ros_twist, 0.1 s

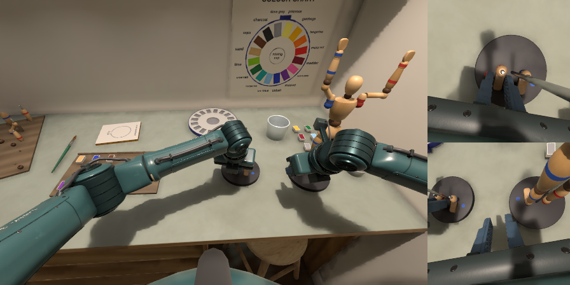R 469 -231 89, 51 8 -85, 16 -99 0, 23. L 526 -67 27, 34 -8 -94, -22 -98 0, 20. Base. Head 0 41. Camera 113 0 503, 75 0 -66, 0 -100 0

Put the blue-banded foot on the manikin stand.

right_twist: {linear: {x: 0.000, y: 0.000, z: 0.000}, angular: {x: 0.00, y: 0.00, z: 0.00}}
right_gripper: {position: 0.023}
left_twist: {linear: {x: 0.003, y: -0.001, z: 0.010}, angular: {x: 0.00, y: 0.00, z: 0.00}}
left_gripper: {position: 0.030}
cmd_vel: {linear: {x: 0.000, y: 0.000}, angular: {z: 0.00}}
head: {pan: 0.00, tilt: 0.00}
